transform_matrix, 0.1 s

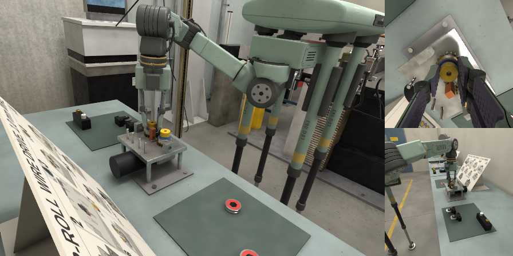R 654 -52 125, 0 -1 -100, -86 52 0, 26. Base. Camera 958 459 390, -60 -68 -43, -77 63 9
matrix: -0.518 -0.855 -0.004 0.654 -0.855 0.518 -0.008 -0.052 0.009 0.000 -1.000 0.125; gripper: 0.026
base: 0.000 0.000 0.000

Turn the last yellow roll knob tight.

matrix: -0.509 -0.861 -0.004 0.654 -0.861 0.509 -0.008 -0.051 0.009 -0.001 -1.000 0.126; gripper: 0.039
